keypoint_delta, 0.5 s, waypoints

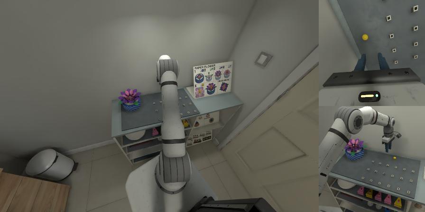R 26 615 799, 4 100 -1, 4 -1 -100, 36. Camera 724, 0 73 68, 100 0 0

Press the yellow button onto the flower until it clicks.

R557554523503500501477500503
